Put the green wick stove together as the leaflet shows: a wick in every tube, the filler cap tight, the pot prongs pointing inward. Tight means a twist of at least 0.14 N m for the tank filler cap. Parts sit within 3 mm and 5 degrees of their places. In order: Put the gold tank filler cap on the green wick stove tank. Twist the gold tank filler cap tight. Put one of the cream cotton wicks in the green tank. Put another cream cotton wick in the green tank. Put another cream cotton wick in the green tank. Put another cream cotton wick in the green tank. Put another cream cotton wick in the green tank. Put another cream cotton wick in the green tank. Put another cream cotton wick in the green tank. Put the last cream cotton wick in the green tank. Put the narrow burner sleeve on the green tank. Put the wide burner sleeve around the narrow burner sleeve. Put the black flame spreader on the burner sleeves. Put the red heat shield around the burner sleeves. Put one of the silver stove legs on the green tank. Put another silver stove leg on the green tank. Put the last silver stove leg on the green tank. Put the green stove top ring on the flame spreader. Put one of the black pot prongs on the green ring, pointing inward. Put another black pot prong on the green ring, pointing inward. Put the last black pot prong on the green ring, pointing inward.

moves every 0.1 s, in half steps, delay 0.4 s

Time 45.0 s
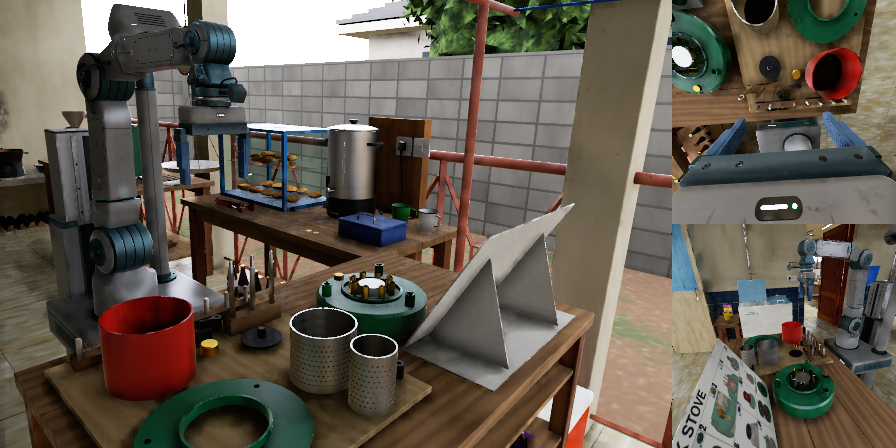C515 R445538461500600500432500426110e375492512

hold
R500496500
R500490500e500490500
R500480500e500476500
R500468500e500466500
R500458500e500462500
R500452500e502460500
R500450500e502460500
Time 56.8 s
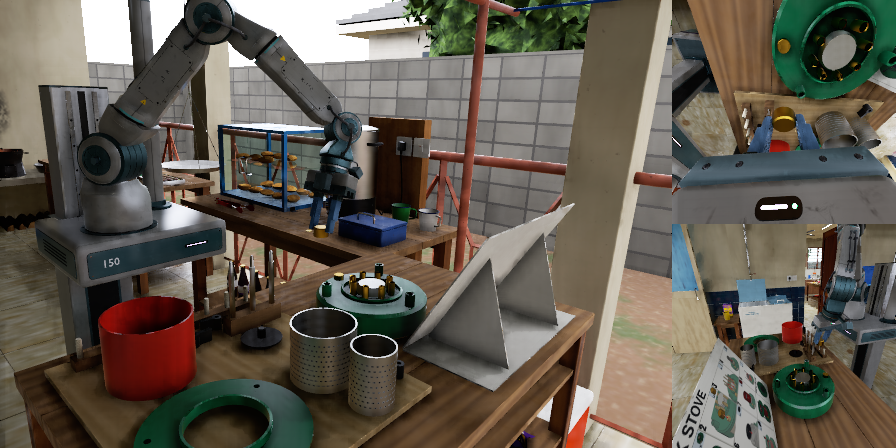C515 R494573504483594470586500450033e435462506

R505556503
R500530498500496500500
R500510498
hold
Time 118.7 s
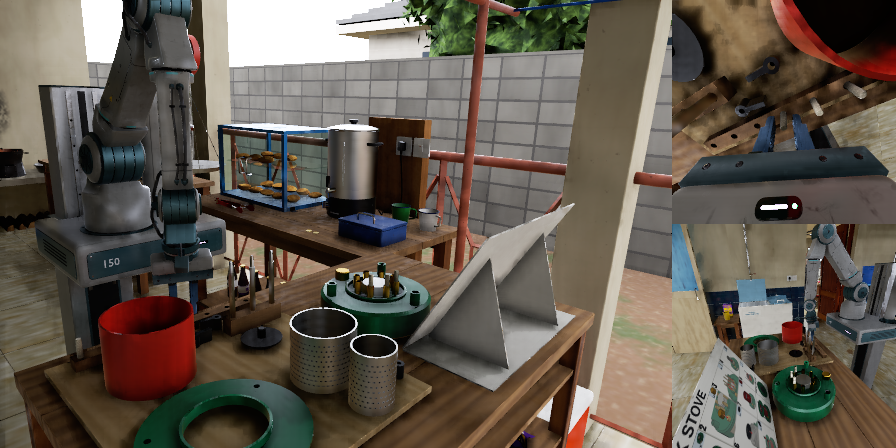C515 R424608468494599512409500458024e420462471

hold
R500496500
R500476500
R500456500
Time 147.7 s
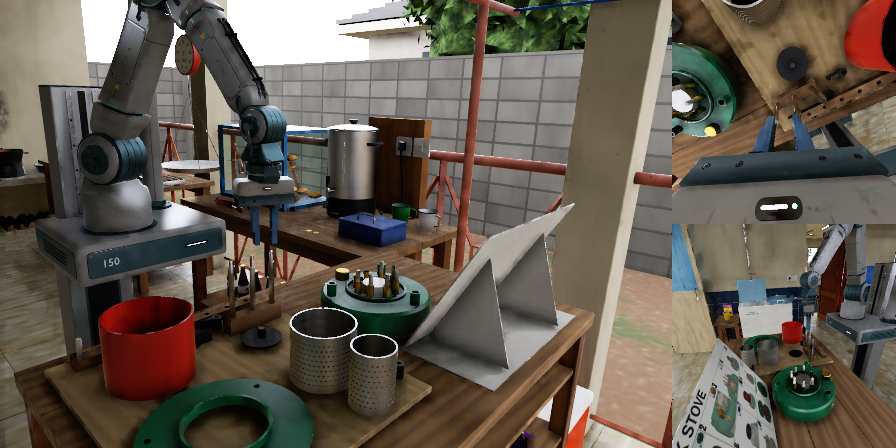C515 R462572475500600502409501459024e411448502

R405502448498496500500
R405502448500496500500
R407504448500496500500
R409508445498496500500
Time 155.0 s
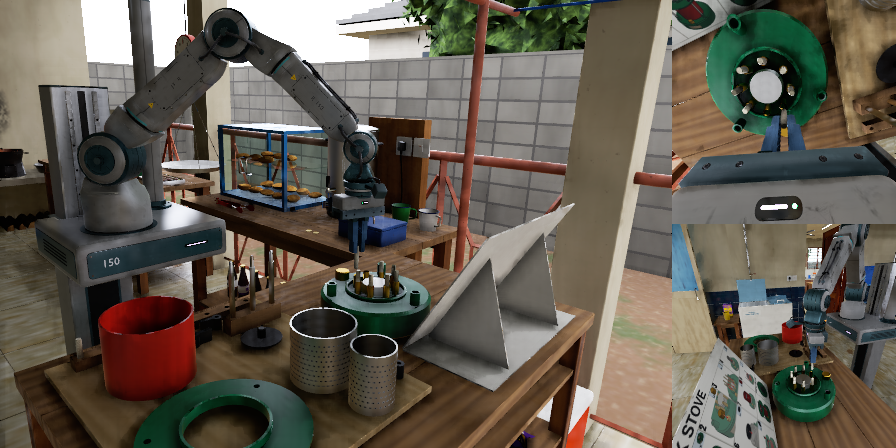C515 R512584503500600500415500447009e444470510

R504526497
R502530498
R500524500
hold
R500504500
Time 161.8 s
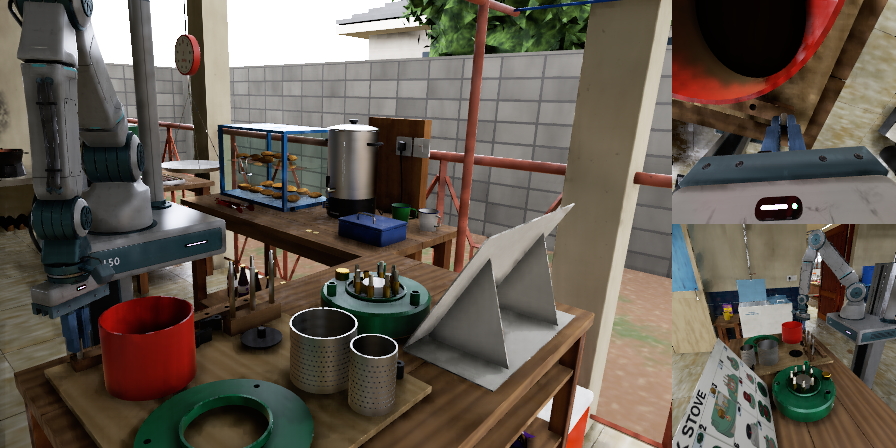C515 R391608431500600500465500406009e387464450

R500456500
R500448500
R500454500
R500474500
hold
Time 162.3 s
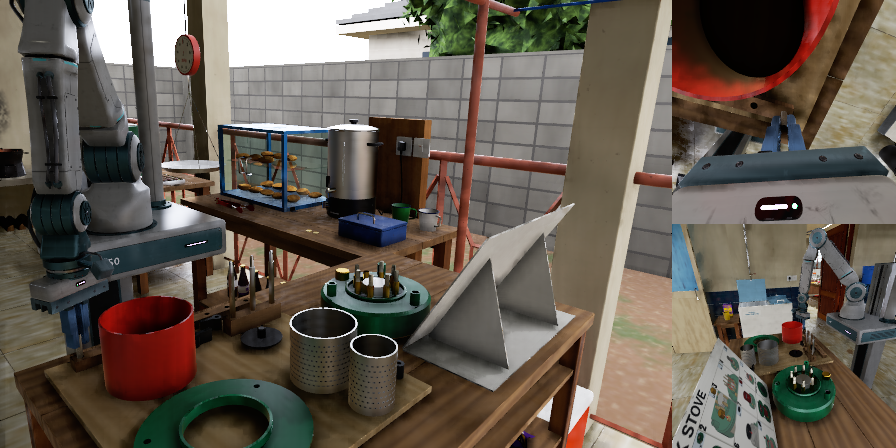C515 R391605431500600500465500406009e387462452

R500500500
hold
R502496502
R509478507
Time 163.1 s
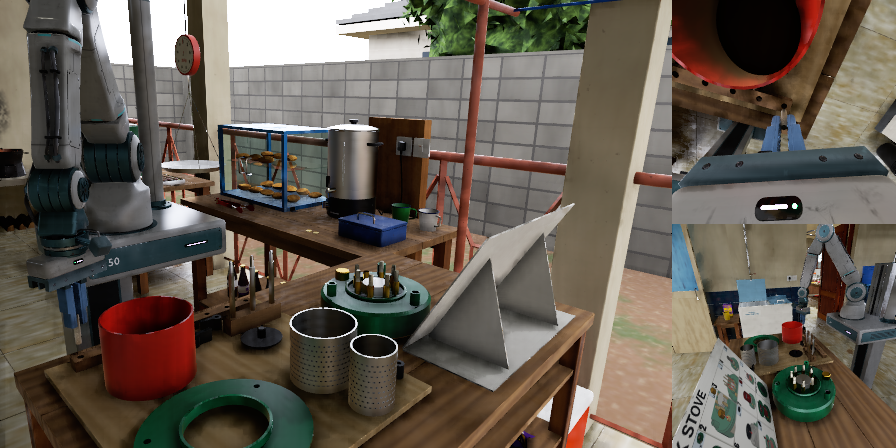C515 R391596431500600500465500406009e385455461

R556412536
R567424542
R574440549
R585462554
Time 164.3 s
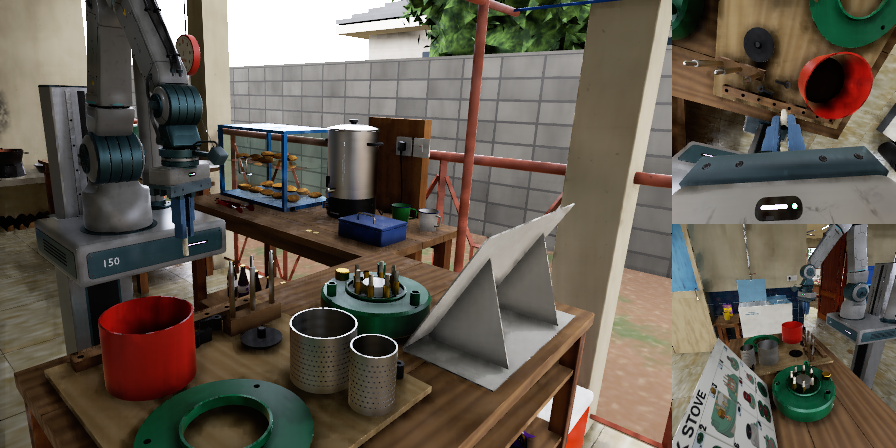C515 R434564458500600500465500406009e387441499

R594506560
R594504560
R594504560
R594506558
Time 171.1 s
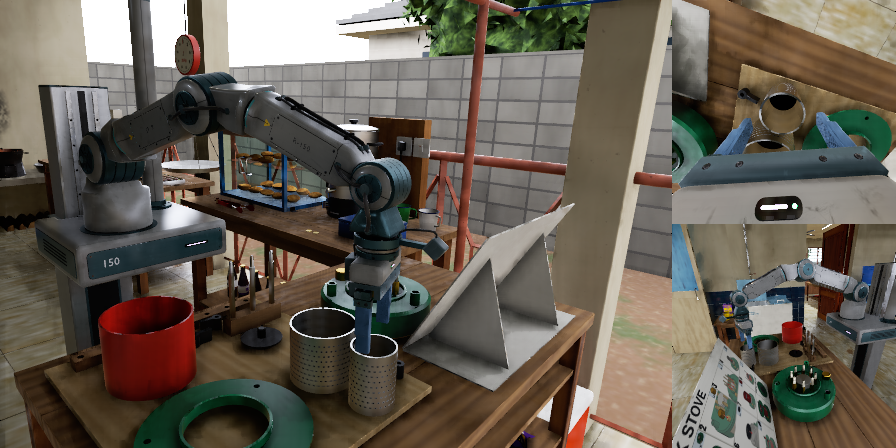C515 R517588413500600501465501406092e445504457

R500514502
R503528504
R503540504
R500544502
R500538500
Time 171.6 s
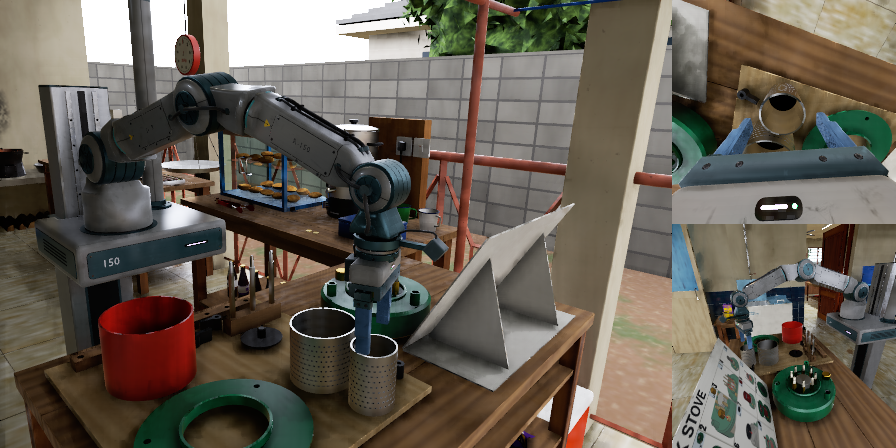C515 R517588413500600500465500406092e445503457

R500530500
R500516500
hold
hold
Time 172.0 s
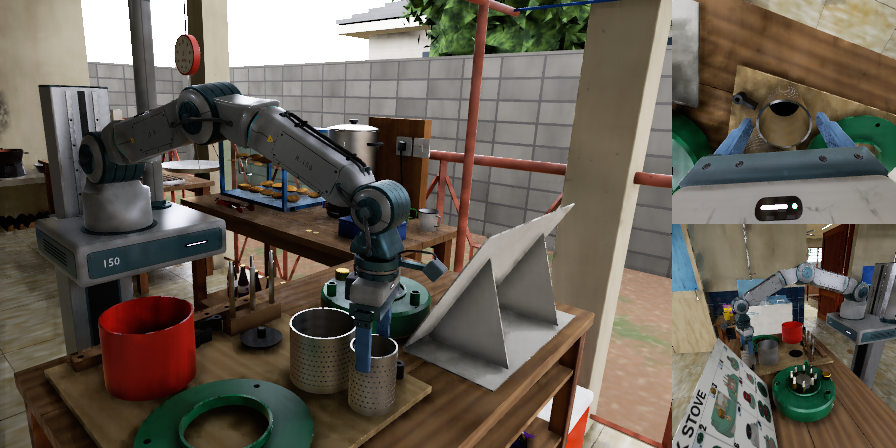C515 R517597414500600500465500406092e447507457

R500498500500500500476
R500500500
hold
hold
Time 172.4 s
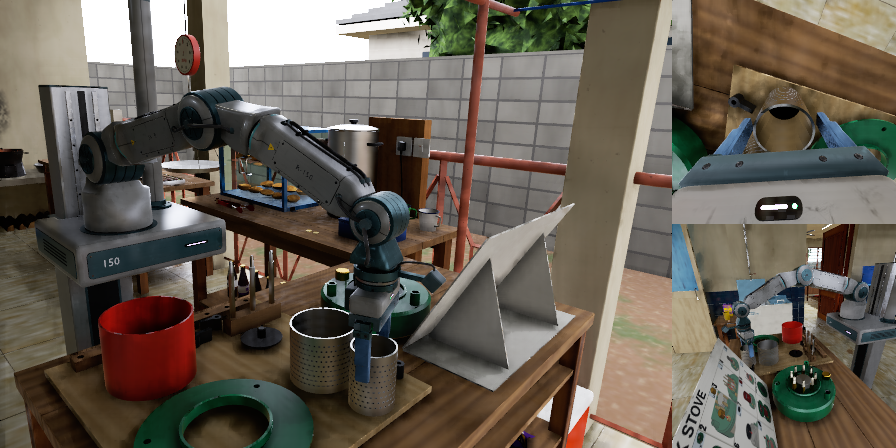C515 R517600414500600500465500406092e447510457

R500496500
R500478500500500500493
R500456498500500500504
R498446498
R498452500
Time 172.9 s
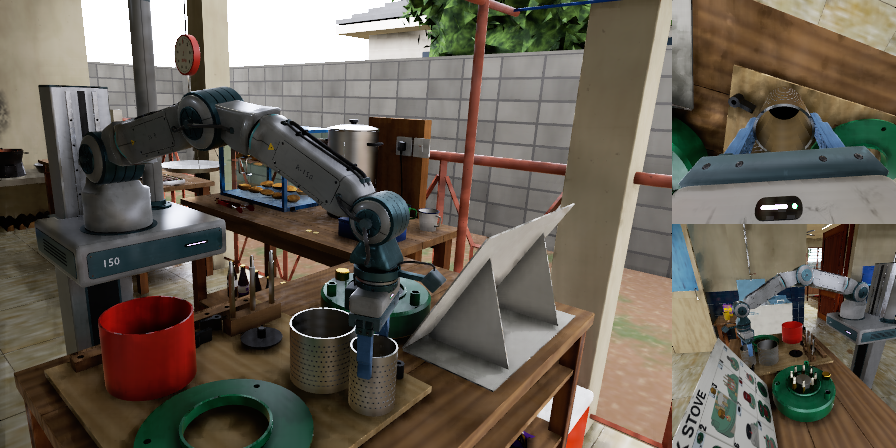C515 R517600414500600500465500406074e447510457

R500472500
R500490500
hold
hold
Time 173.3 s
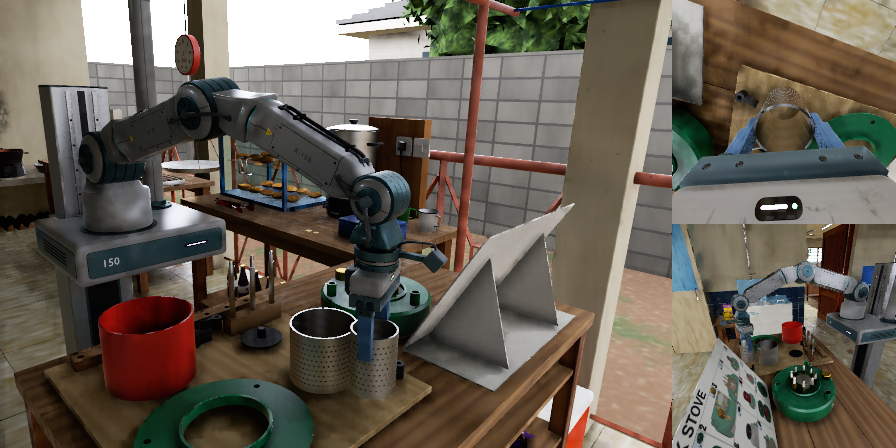C515 R517591414500600500465500406073e446506457

R500498500
R500494500
R500474502
R500448502
R500420502
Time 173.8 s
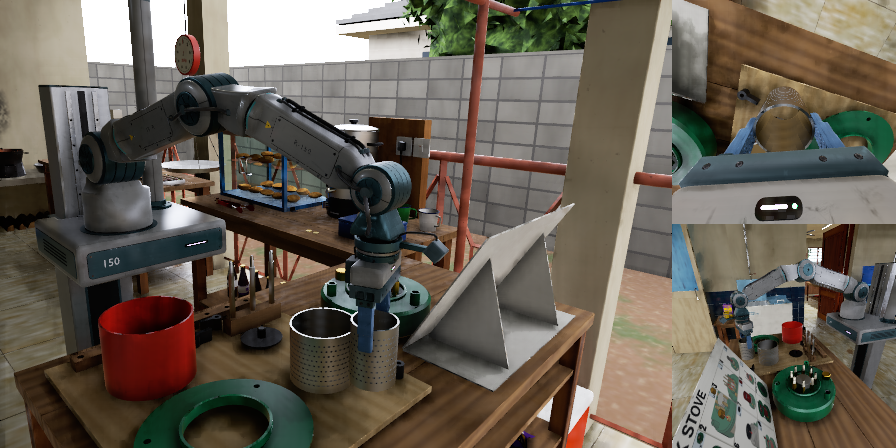C515 R517589414500600500465500406073e446504458

R500404502
R501396506
R502396510
R500394514
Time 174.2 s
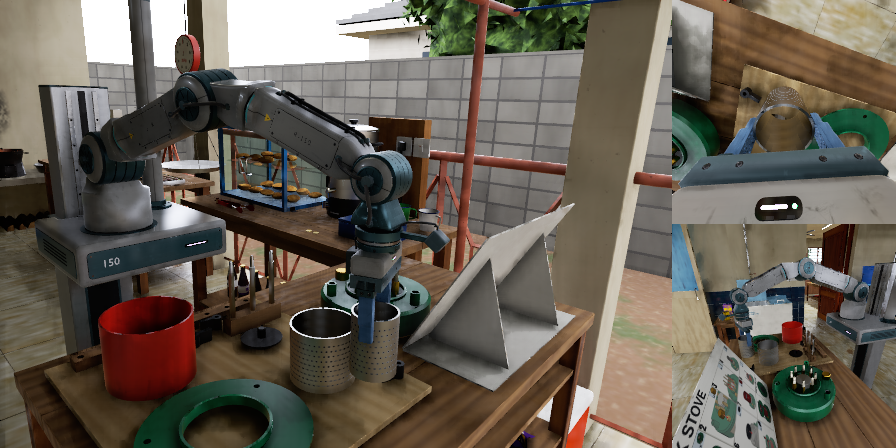C515 R517583414500600500465500406073e445501458

R499396518
R500400524
R502406536
R503426558
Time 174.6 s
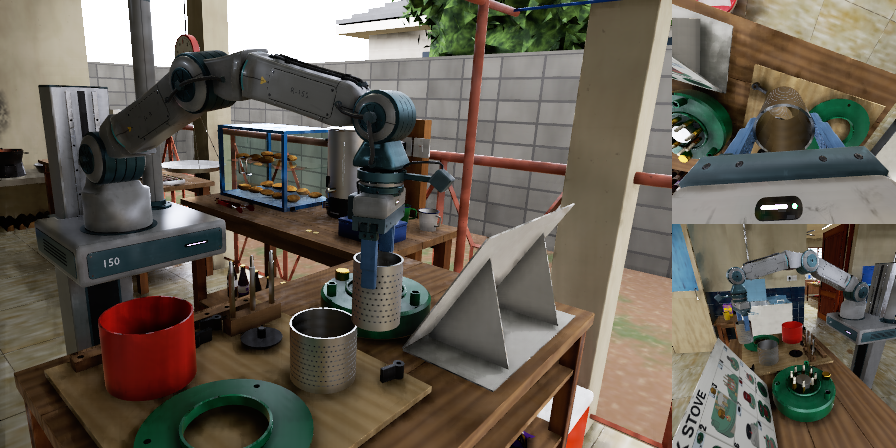C515 R518562415500600500465500406073e443494461

R504452580
R504492590
R504528592
R504546592
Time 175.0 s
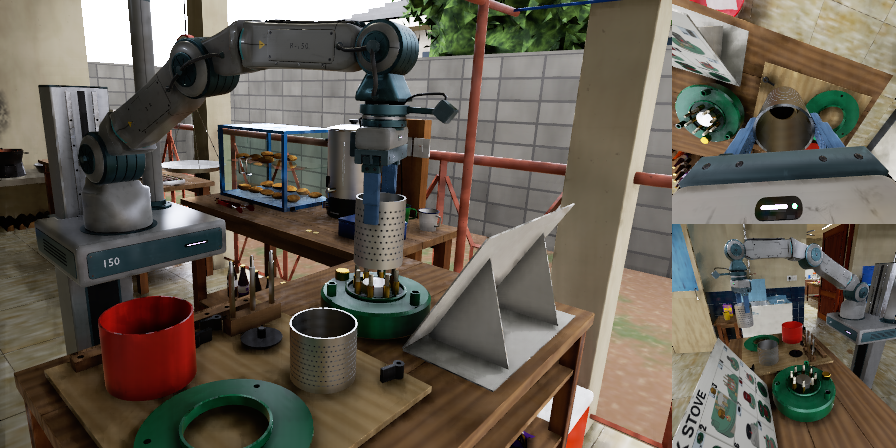C515 R518540421500600500465500406073e442487465

R506548594e491472532
R506548594
R504550594
R505548596
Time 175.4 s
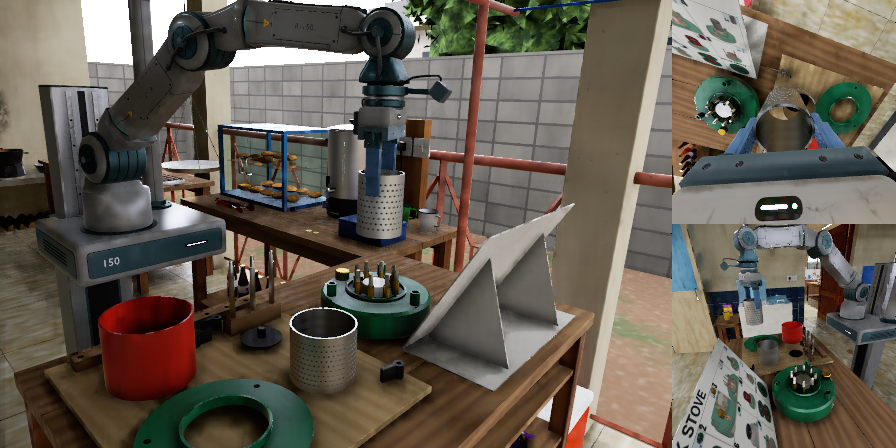C515 R519537439500600500465500406073e439476475

R505548596
R504548594
R504550592
R504548592
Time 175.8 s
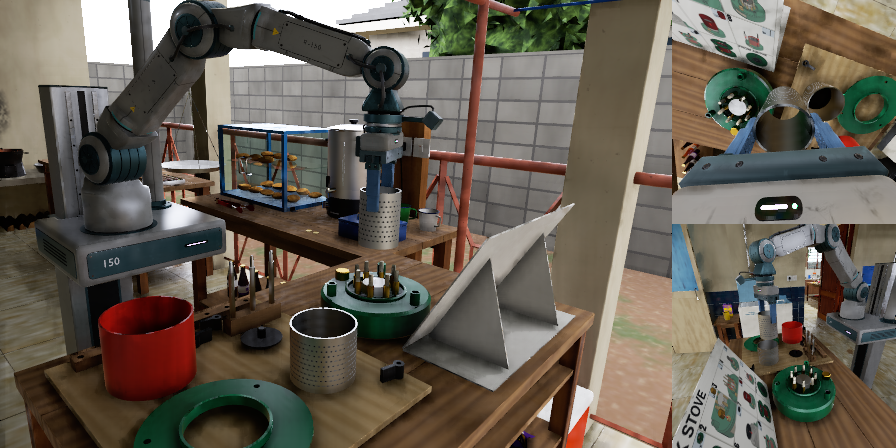C515 R521548460500600500465500406073e438470482

R506546592
R505542582
R504536568
R502528538
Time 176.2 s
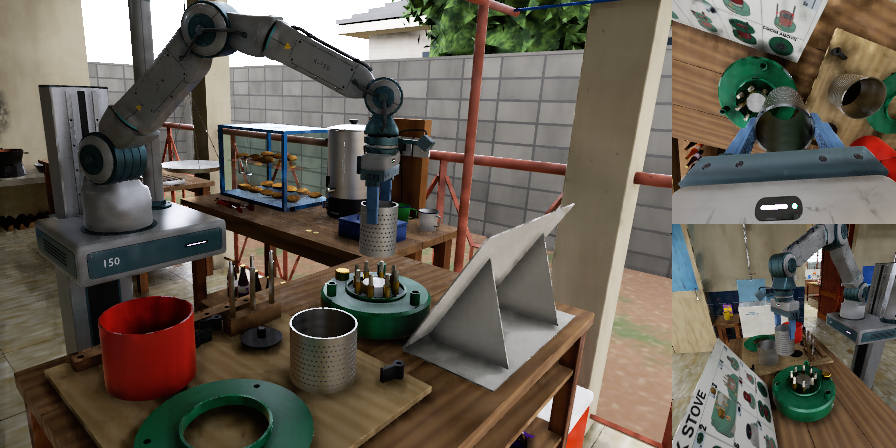C515 R522559480500600500465500406073e440470490

R500520512
hold
R500502498
hold
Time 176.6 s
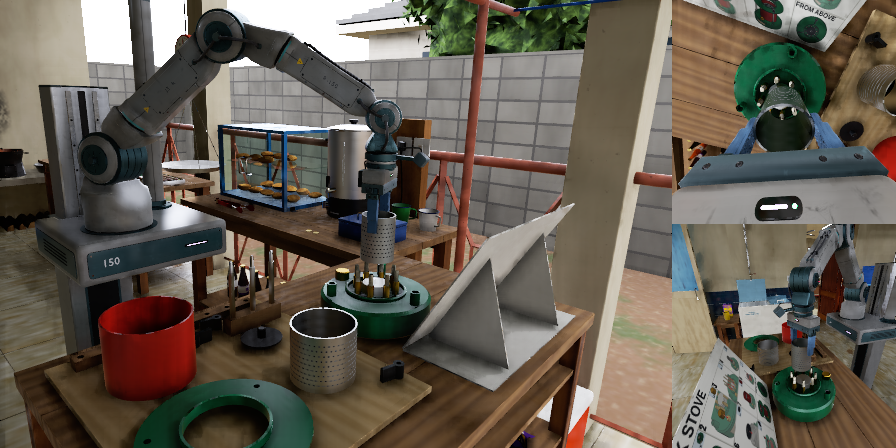C515 R523568498500600500465500406073e444472498

hold
hold
R500516498
R500532498
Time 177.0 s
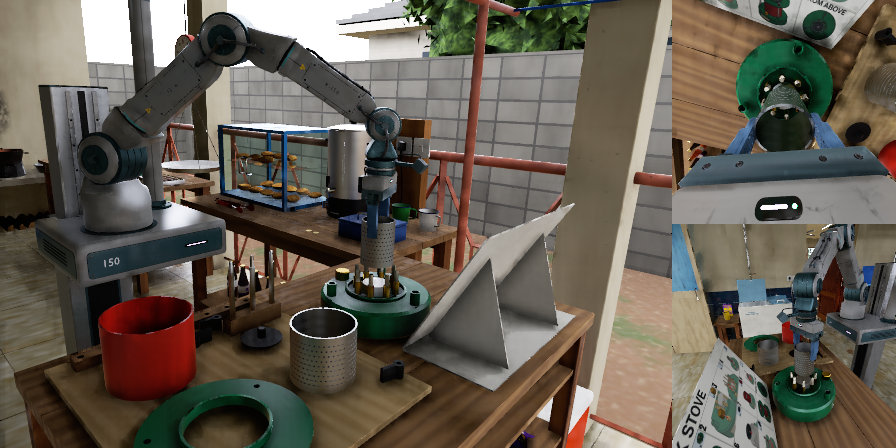C515 R523571500500600500465500406073e445473498

R500540498
R500538498
R500532500
R500522500
R500510500
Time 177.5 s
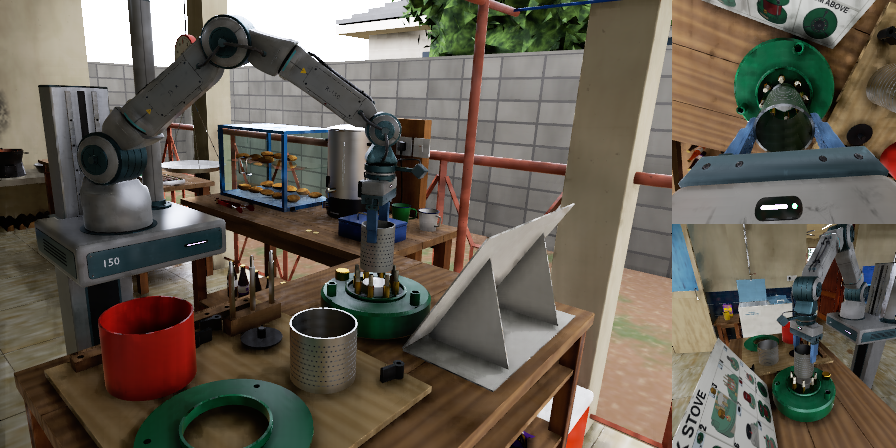C515 R523575500500600500465500406073e446474498

hold
hold
hold
hold
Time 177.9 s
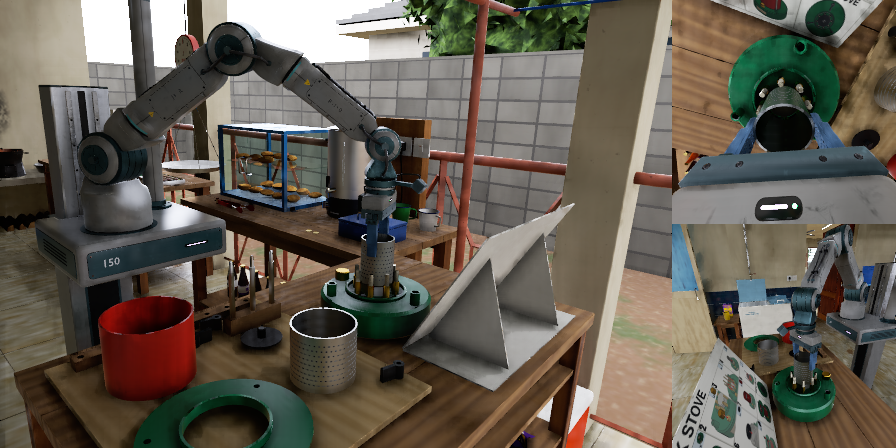C515 R524582499500600500465500406073e449477498

R500512500
R500526500
R500530498
R500522498
R500510500
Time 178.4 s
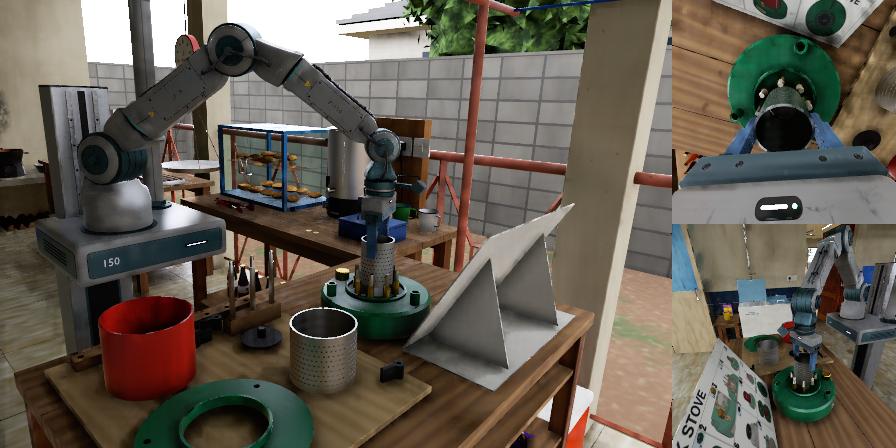C515 R524582499500600500465500406073e449477498

R500504500500500500514
R500502500500500500512
hold
hold
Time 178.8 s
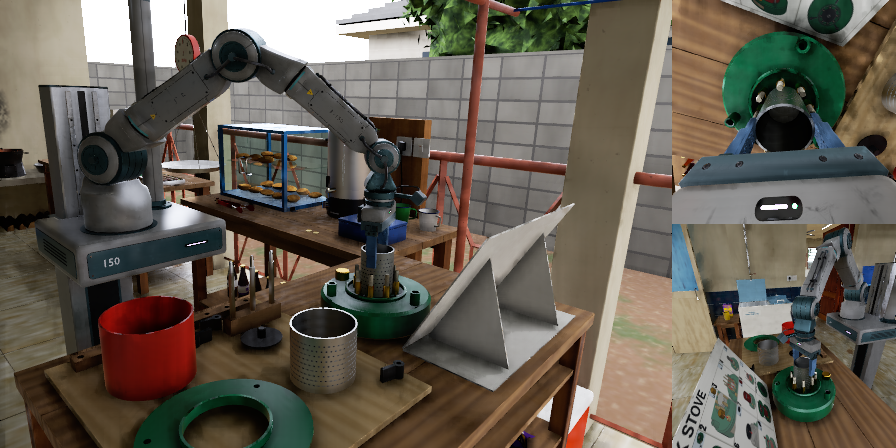C515 R524588499500600500465500406074e451480497

hold
hold
hold
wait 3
R500488500
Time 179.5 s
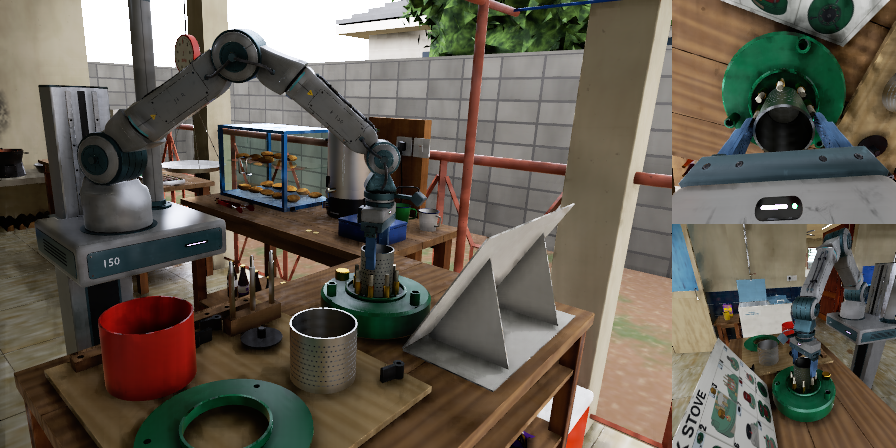C515 R524588499500600500465500406086e451480498

R500474500
R498456500
R497448494
R487446466
R476454435
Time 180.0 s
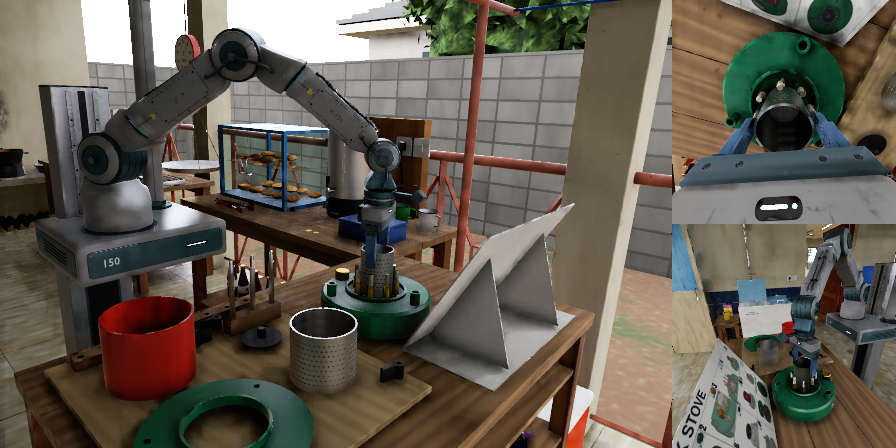C515 R524587499500600500465500406086e450480498

R466478412
R463500407
R461514407
R461520407500500500460
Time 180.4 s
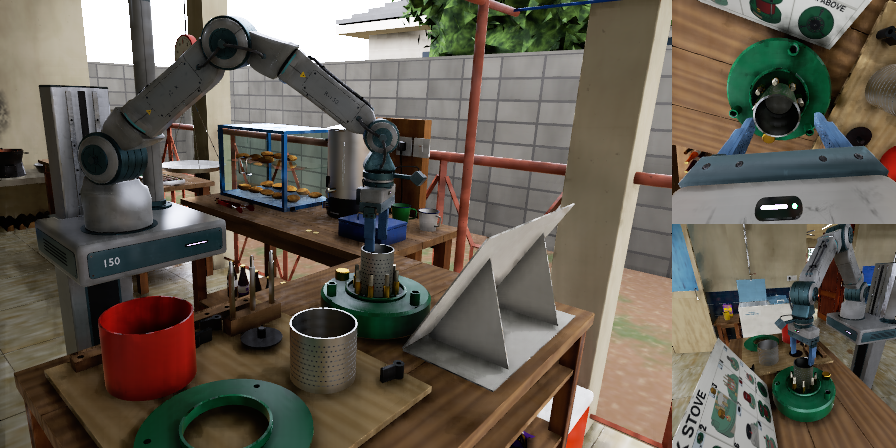C515 R522576495500600500465500406086e446474497

R461524407500500500460
R462526409500500500460
R464526408
R466526412
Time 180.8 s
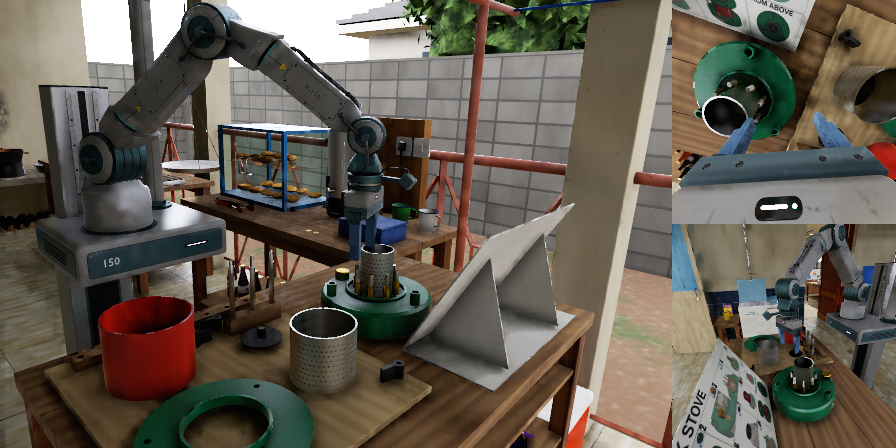C515 R513576475500600500465501406086e440471488

R472530425
R479532445498500500462
R487526470
R496516490500500500500
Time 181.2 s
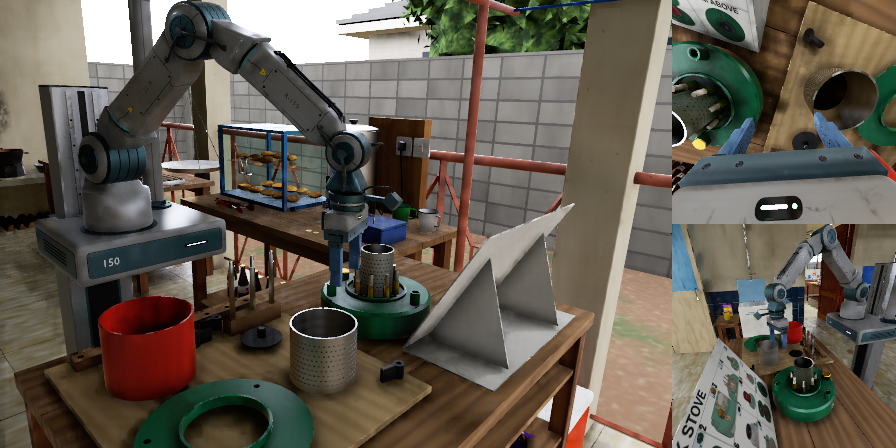C515 R505582455500600501465501406071e437472477

hold
R500502500
hold
hold
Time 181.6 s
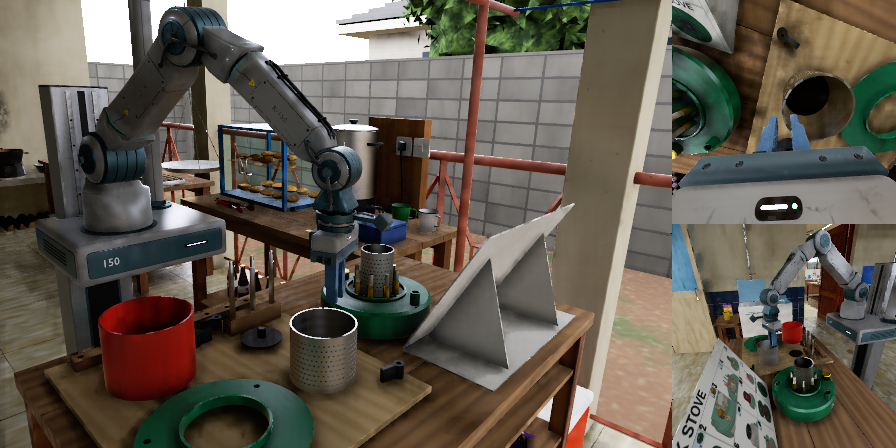C515 R501588445500600500465500406017e436475471

hold
R502514502
R504526501
R504532499
R502530498
R500520500
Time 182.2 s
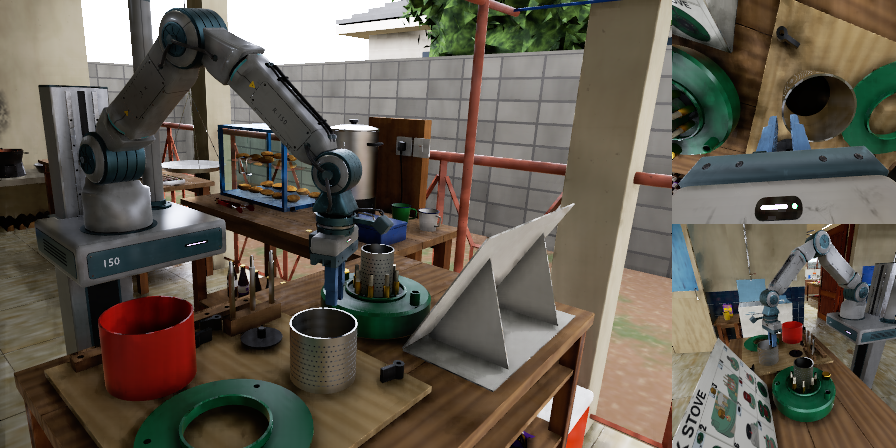C515 R501588445500600500465500406017e436476470

hold
hold
R498500500500500500482
hold
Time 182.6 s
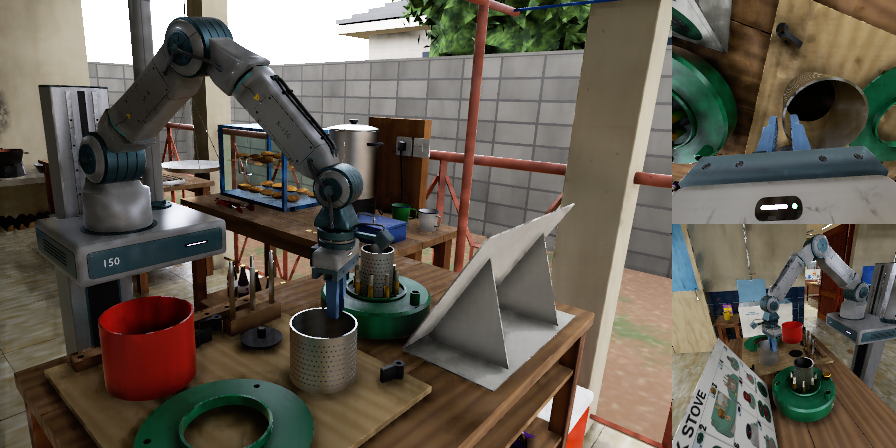C515 R502595445500600500465500406017e439480469

hold
hold
R500496500
R500476500
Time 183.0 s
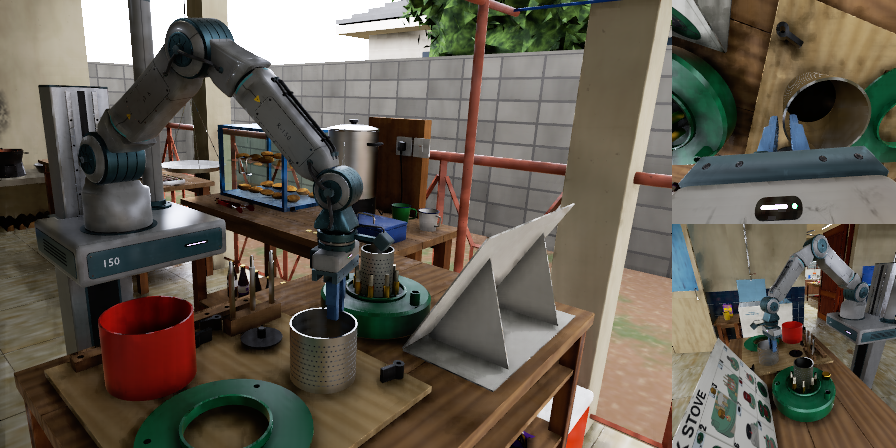C515 R502595445500600500465500406003e439480469

R500454498
R500446500
R500450500
R500470500
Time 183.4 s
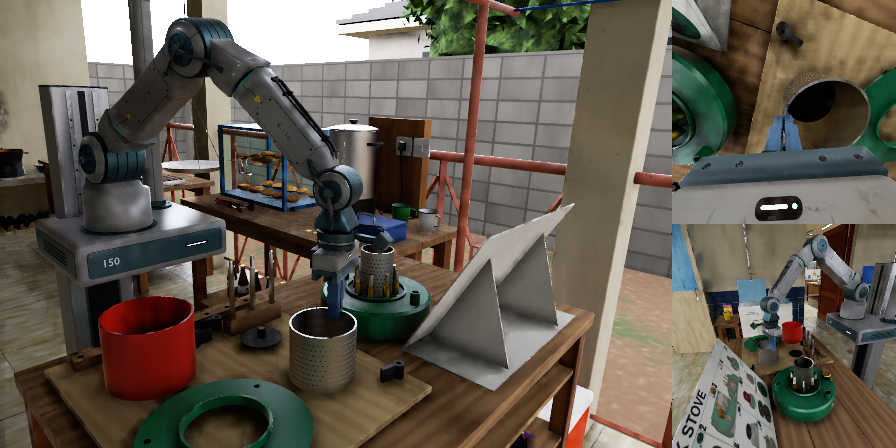C515 R502595445500600501465500406003e439480469

R500490500
hold
hold
R507482517
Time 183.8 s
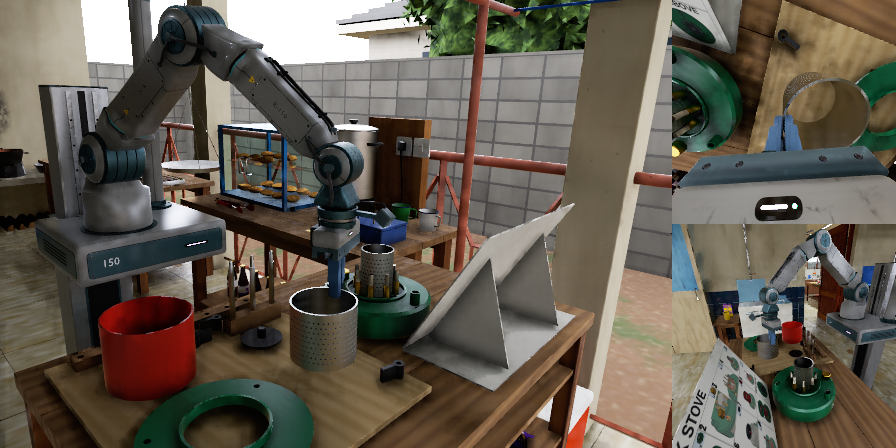C515 R502584445500600500465501406003e436475471

R513466534
R523450557498500500500
R527444573
R531440580
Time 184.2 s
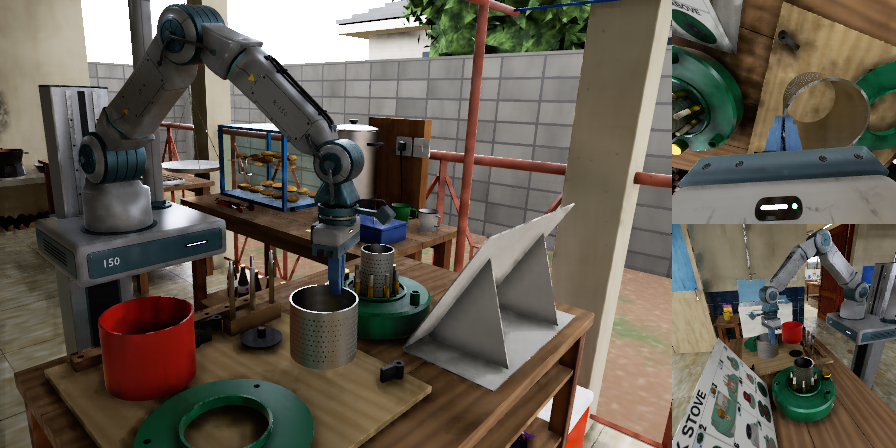C515 R502584445500600501465501406003e435474471

R531442584
R532444586
R532446586
R532448586
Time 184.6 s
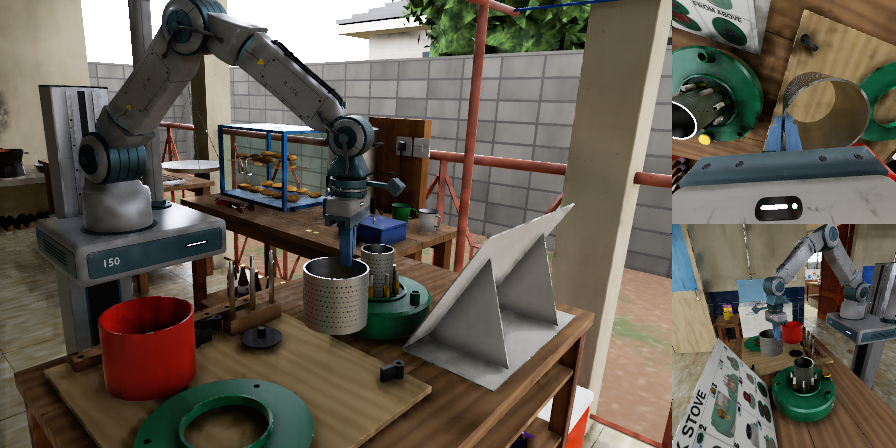C515 R507573458500600500465500406003e435470479

R532450586
R534448588
R534450590
R535462594
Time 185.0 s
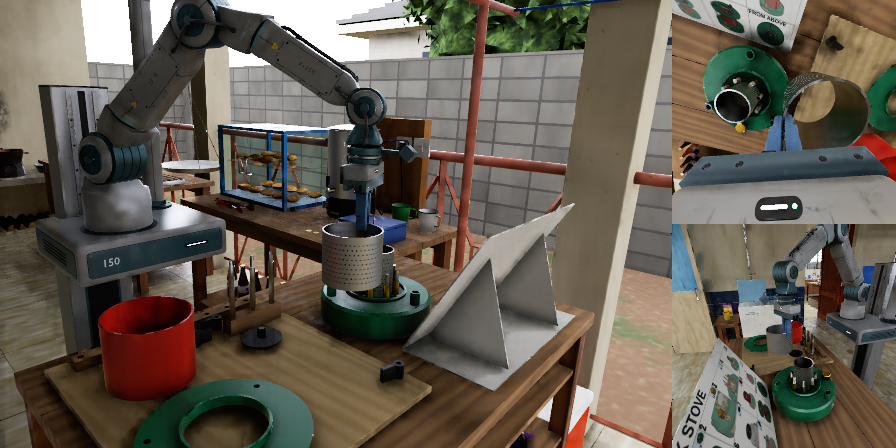C515 R515561477500600500465500406003e435466488

R535478594
R531510580
R523536559
R513536530
